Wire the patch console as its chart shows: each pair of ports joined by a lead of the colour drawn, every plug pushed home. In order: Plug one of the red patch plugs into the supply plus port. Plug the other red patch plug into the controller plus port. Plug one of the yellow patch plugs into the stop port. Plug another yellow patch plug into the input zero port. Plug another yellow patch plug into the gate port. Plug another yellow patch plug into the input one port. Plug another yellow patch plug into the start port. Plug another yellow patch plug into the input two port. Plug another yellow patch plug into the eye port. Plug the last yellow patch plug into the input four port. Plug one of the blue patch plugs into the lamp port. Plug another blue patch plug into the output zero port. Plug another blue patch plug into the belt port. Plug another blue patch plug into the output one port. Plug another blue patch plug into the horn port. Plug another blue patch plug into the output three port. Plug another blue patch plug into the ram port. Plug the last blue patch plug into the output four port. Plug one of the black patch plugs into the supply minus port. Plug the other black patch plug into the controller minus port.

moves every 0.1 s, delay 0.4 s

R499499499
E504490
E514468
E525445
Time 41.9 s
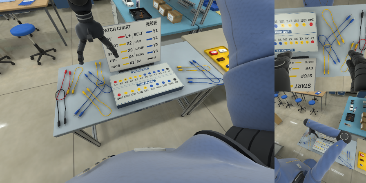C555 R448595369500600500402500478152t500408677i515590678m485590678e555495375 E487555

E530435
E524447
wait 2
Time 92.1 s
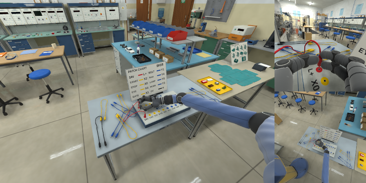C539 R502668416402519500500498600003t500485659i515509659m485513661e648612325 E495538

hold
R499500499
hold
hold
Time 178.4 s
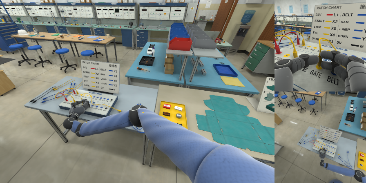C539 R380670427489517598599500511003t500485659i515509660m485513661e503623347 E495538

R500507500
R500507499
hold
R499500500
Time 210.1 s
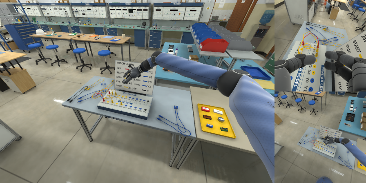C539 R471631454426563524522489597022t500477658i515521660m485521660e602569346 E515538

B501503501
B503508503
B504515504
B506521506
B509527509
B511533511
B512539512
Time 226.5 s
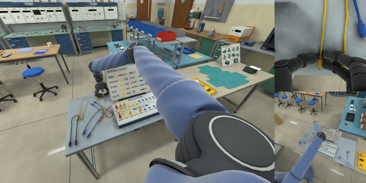C539 R412689468496599511407500463010t500482658i515515661m485515660e500557404 E456538

Ri500494499m500500499
Rt500502498i500498498m500497498
Rt500505498i500498498m500495499
Ri500498498
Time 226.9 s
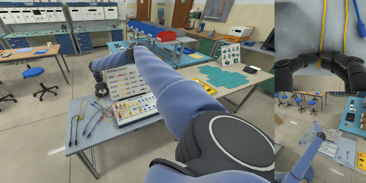C539 R412689468496599511407500463004t500484659i515509661m485512661e500557404 E456538

Rt500505498i500497498m500496498
Rt500505498m500495498
Rt500506497i500496497m500495497
Rm500494497
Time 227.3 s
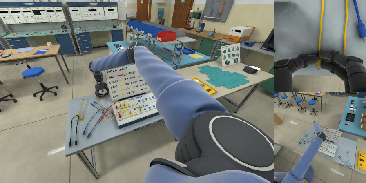C539 R412689468496599511407500463003t500484659i515507661m485511661e500557404 E456538

Rt500507497
Rt500507496i500495497
Rt500508496m500493496
hold
hold
Rt500509495i500494496m500492496
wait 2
R500497499t500511494i500493495m500491495
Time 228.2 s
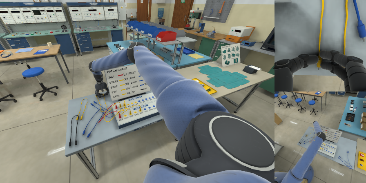C539 R412689468496599511407500463003t500484659i515507660m485511661e500557404 E456538

R500493499
R500485498i500492495m500490494
R499476496t500512493i500491495m500489494
R498465492
R498456486500500500500
R496449479t500513492i500490494m500488493e509472500
R495446473e507468498
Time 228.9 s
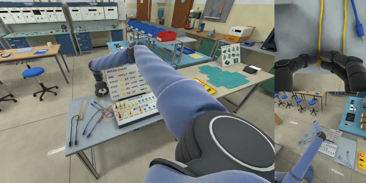C539 R412686468496599511407500463002t500484659i515507660m485512661e501555404 E456538

R495443470t500514492m500487493e507470498
R495442469e507471497
R495441470t500515490i500489493m500486492e505469495
R495441469500500500500e504471495
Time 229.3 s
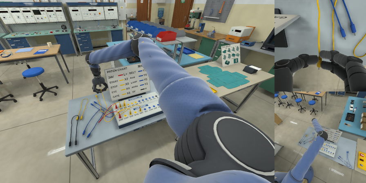C539 R410669462495599512407500463002t500484659i515507660m485512661e507544405 E456538

R496441469e505471494
R498442469
R498442469
R498441470500500500500
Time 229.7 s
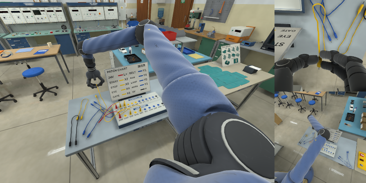C539 R408644450495599513407500463002t500485659i515507660m485512661e512529404 E456538

R496441473501500500500e502470490
R495440477502500501500
R493438479503500501500
R492437482504500501500e497471487
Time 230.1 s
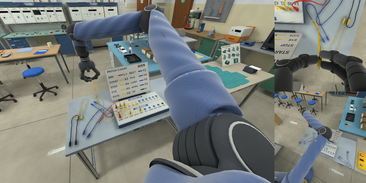C539 R407619437494599513407499463002t500485659i515507660m485512661e517515402 E456538

R491438485505500502500e496469485
R491439487506501502500e496468483
R491445489505501502500e495459477
R492453491504500502500e496452470
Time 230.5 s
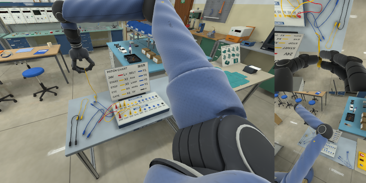C539 R406597428492598517407499463002t500485659i515507660m485512661e519502397 E456538

R494465493504500501500e497461473
R497477495t500514492m500486493e497474481
R498489498t500512493i500492495m500489494e498488491
hold
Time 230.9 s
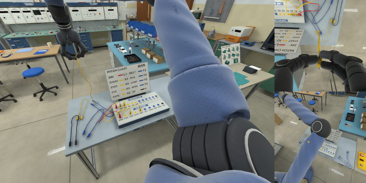C539 R401568422488596525407498463002t500485659i515506660m485512661e519485389 E456538

R500499499
hold
hold
hold
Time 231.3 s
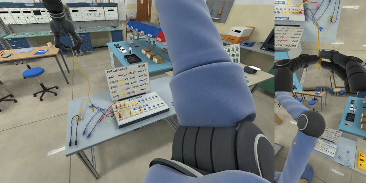C539 R399557421487595529407499463002t500485659i515506660m485512662e518472380 E456538

R500498497
R499498496
hold
hold
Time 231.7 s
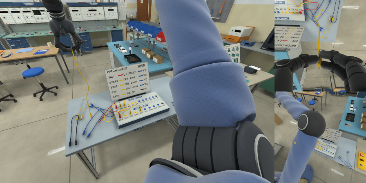C539 R399557421487595528407499463002t500485659i515507660m485512662e518472379 E456538

hold
hold
hold
hold
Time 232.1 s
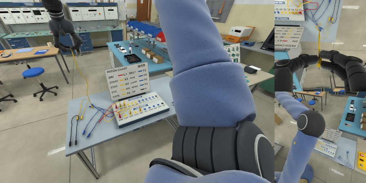C539 R399557420487595528407499463002t500485659i515507660m485512662e518471379 E456538

hold
hold
hold
hold
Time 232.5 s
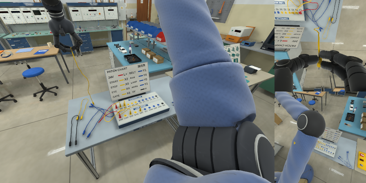C539 R399557420487595528407499463002t500485659i515507660m485512662e518472379 E456538

hold
hold
hold
hold
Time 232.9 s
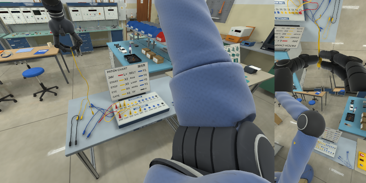C539 R399557420487595528407499463002t500485659i515507660m485512662e518472379 E456538

hold
hold
hold
hold
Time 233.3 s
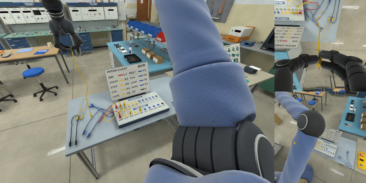C539 R399557420487595528407499463002t500485659i515507660m485512662e518472379 E456538

hold
hold
hold
hold
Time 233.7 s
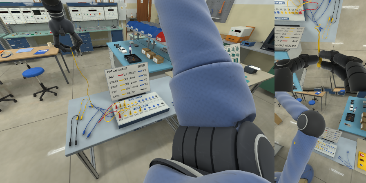C539 R399557420487595528407499463002t500485659i515507660m485512662e518472379 E456538

hold
hold
hold
hold
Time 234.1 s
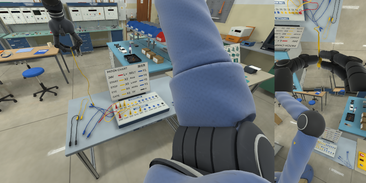C539 R399557420487595528407499463002t500485659i515507660m485512662e518472379 E456538

hold
hold
hold
hold
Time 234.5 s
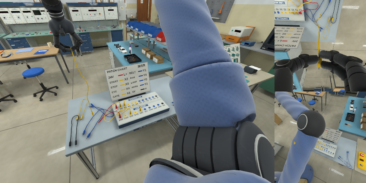C539 R399557420487595528407499463002t500485659i515507660m485512662e518472379 E456538

hold
hold
hold
hold
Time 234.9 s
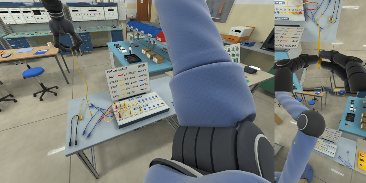C539 R399557420487595528407499463002t500485659i515507660m485512662e518472379 E456538

hold
hold
hold
hold
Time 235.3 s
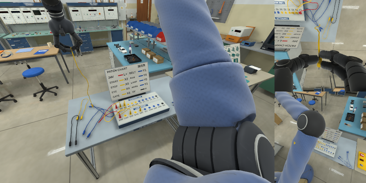C539 R399557420487595528407499463002t500485659i515507660m485512662e518472379 E456538

hold
hold
hold
hold
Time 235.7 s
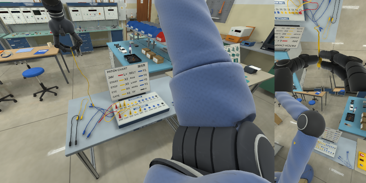C539 R399557420487595528407499463002t500485659i515507660m485512662e518472379 E456538

hold
hold
hold
hold
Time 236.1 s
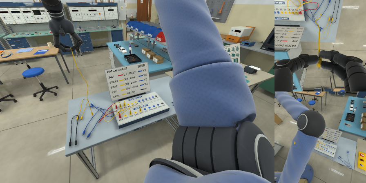C539 R399557420487595528407499463002t500485659i515507660m485512662e518472379 E456538

hold
hold
hold
hold
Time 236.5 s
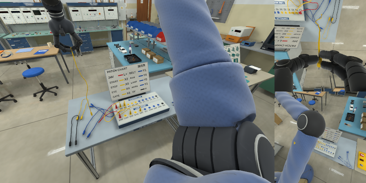C539 R399557420487595528407499463002t500485659i515507660m485512662e518472379 E456538

hold
R494501499499502500500e489497496
R487505499496506499500e475494490
R479510499491512497500e458499489
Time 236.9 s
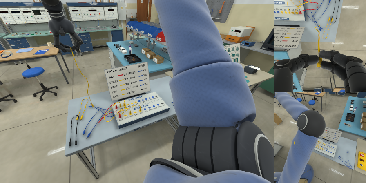C539 R399557420487595528407499463002t500485659i515507660m485512662e518472379 E456538

R476515500487516497500e448506490
R483521499484520497500
R498526497482523498500t500513492i500490494m500487493
R518530494481525500500t500515491i500489493m500486492
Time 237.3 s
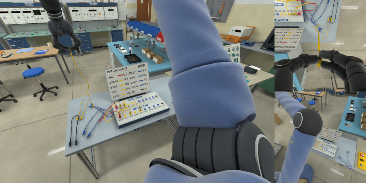C539 R396558421489596526405498467002t500485659i515507660m485512662e512470376 E456538

R532531491481525502500t500516490i500488493m500485492
R538531490481523504500
R536530490482521505500
R533528490484519505500m500485491
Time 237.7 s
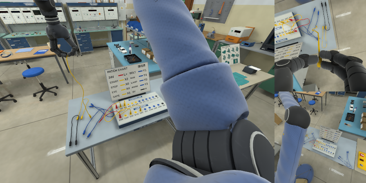C539 R390566421498600508400498492002t500485659i515506660m485512662e497476377 E456538

R530526490486518506500
R530525490487518507500
R531523491487517508500
R530523492488516509500e568547512
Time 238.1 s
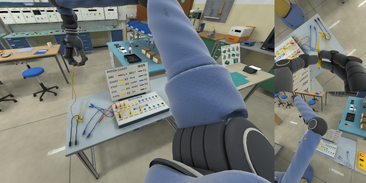C539 R404582416491597479406498533002t500485660i515506661m485512662e515492392 E456538

R529523492489516509500
R528522491490516509500
R527523492491516510500
R527523493491516511500
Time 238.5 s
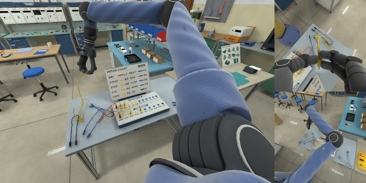C539 R417594412474590465418499557002t500485660i515506660m485512662e544512402 E456538

R528523493492516512500
R529524493493517513500
R529523493493517514500
R530525493494518515500
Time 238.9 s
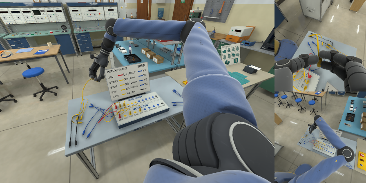C539 R428605409454580461435499576002t500485660i515506660m485512662e572532403 E456538

R531527493494520516500
R532528492495521517500
R534530491497522518500
R535530490498523519500
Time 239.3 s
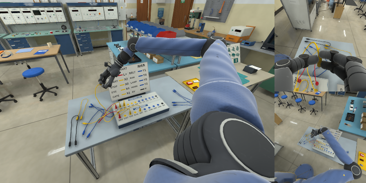C539 R438614408436568466453499588001t500485660i515506660m485512662e601549394 E456538

R533528490499521518500
R530528492500520517500
R527530493501518516500
R523534493502516514500
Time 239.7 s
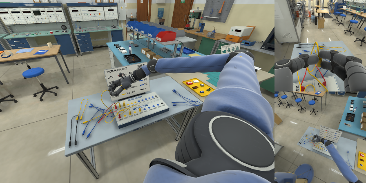C539 R452629406413547487485499599001t500485660i515505660m485512662e627559377 E456538

R518538493503513511500
R511540495502509507500
R506536494
R504528491
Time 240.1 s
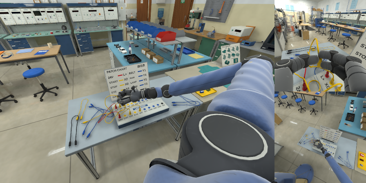C539 R465642404404525513514500599001t500485660i515505660m485512662e637561368 E456538

R504517488
R505509486
R505503486
R504500489
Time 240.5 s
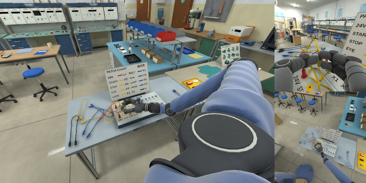C539 R471659402405515526526500596001t500485660i515505660m485512662e628567375 E456538

R502498494
hold
R500499498
hold
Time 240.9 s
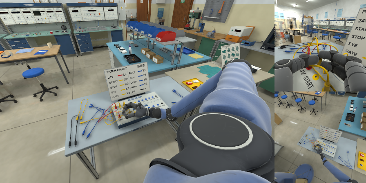C539 R473664397405514526527500596001t500485660i515505660m485512662e626569377 E456538

hold
R500498498
hold
R500499500
hold
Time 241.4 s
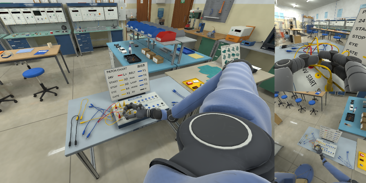C539 R473664396405514527527500596001t500485660i515505660m485512662e626569377 E456538

hold
hold
hold
hold
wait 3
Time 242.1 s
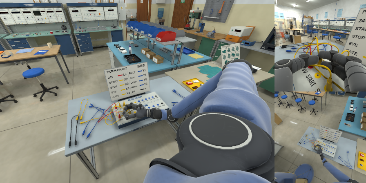C539 R473665396405514527527500596001t500485660i515505660m485512662e626569377 E456538

hold
hold
hold
hold
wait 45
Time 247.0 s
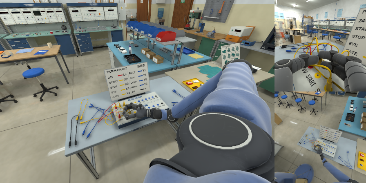C539 R473665396405514527527500596001t500485660i515505660m485512662e626569377 E456538

hold
hold
hold
hold
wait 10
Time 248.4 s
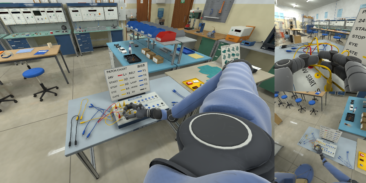C539 R473665396405514527527500596001t500485660i515504660m485512662e626569377 E456538

hold
R501500498500501500500
R503501497499502499500
R503503497498502499500
R503504497498502499500
R502504497498501499500
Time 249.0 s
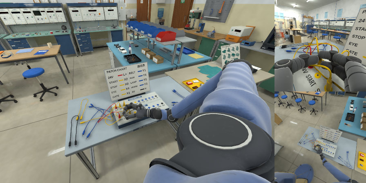C539 R473665396405514527527500596001t500485660i515504660m485512662e626569377 E456538

R501504497
R500504498
R500504499
R500503499
